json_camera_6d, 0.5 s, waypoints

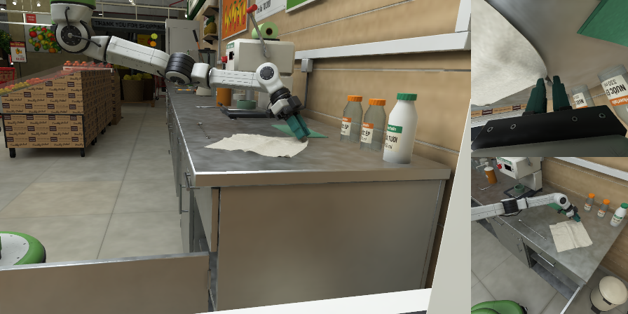R 212 -74 1081, 46 86 -22, 73 -23 65, 16. Camera 1075, 4 -97 -24
{"arm": {"position": [0.212, -0.074, 1.081], "rotation": [-0.507, 0.462, 0.727, 0.726, -0.226, 0.650], "gripper": 0.016}}

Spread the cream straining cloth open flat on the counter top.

{"arm": {"position": [0.183, -0.142, 1.103], "rotation": [-0.557, 0.433, 0.709, 0.703, -0.209, 0.680], "gripper": 0.032}}
